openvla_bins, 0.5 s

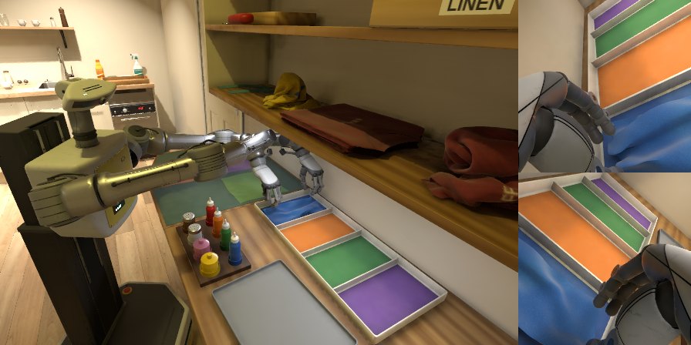R 47 113 1139, 1 90 43, 57 35 -74, 34, tips 14 25 134, 26 75 136, 7 76 136, -11 44 71. L 217 72 1224, 0 90 44, -66 -33 68, 34, tips 14 -25 134, 25 -76 135, 7 -75 135, -11 -44 71. Base. Camera 699, 2 -89 -46

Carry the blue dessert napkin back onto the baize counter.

128 128 129 128 128 128 81 128 128 128 128 128 128 129 127 128 128 128 128 128 128 128 130 128 128 76 128 125 128 128 130 128 128 130 128 128 128 128 128 128 128
